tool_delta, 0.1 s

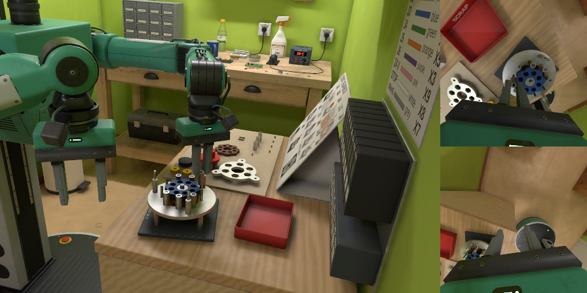R -203 321 501, 0 100 0, -96 0 -28, 46. L -20 381 726, 0 100 0, -90 0 -44, 12. Camera 503, 2 41 91, 100 -6 0

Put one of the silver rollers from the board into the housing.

R500500500 L500500504500500500497
